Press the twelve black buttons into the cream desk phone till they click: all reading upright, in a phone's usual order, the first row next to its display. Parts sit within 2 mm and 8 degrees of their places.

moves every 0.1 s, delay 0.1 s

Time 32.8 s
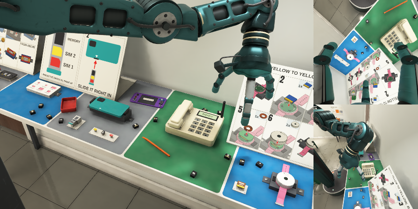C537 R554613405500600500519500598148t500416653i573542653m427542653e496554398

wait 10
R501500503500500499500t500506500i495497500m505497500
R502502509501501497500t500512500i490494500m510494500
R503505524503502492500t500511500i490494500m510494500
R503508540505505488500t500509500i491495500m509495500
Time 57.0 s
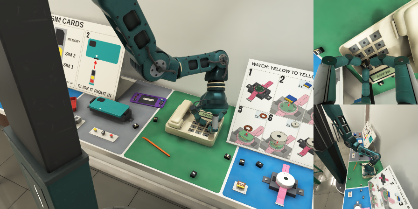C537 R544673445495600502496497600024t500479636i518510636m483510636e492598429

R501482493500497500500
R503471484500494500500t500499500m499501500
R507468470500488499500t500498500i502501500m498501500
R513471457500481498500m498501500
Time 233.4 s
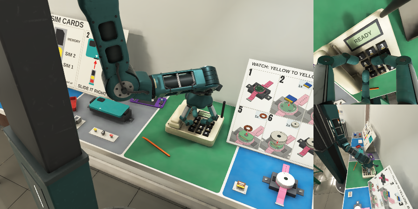C537 R533672451500600500506500400034t500473637i520511637m477513637e472604414

R498476495t500502499i502501500
R496466490t500495499i508505500m496502499
R493461485t500490503i513507505m491505504
R491461483t500487509i516509512m486508512
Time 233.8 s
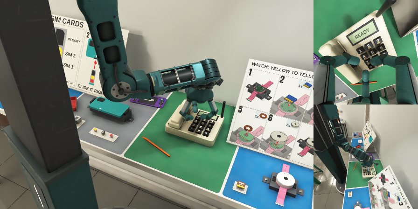C537 R533664449500600500506500400033t500475637i520512637m478513637e470604413

R491466484t500484515i516509515m485508515
R494475489t500488512
R497486494
R499494497
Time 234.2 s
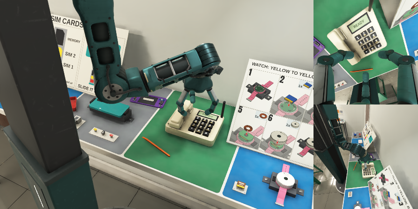C537 R529649443501600501506501400073t500456651i539523651m461523651e466604412

R500498499
Rt500499500
Rt500499500
hold
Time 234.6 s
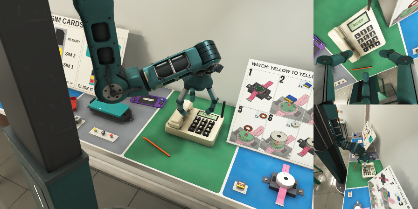C537 R529648442500600500506500400076t500454652i540523652m460523652e467604412

hold
hold
hold
hold
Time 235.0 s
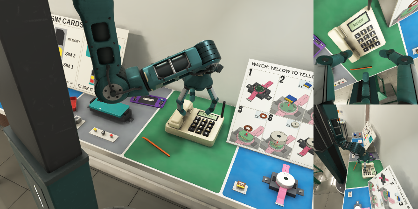C537 R529648442500600500506500400076t500454653i540523652m460523652e467604412

hold
hold
hold
hold
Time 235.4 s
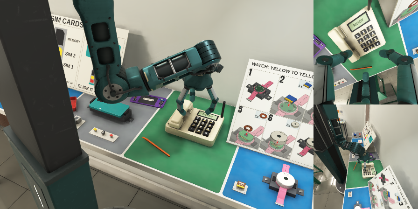C537 R529648442500600500506500400076t500454653i540523652m460523652e467604412

done
